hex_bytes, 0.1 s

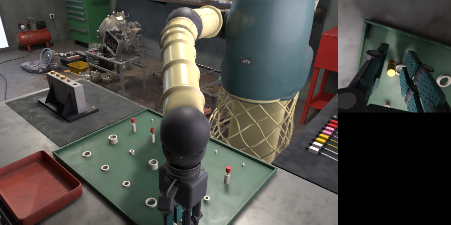R 26 480 396, 0 100 0, -74 0 68, 30. Camera 522, 0 48 88, 100 0 0

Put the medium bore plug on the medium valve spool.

80080080080B7F6800EDC
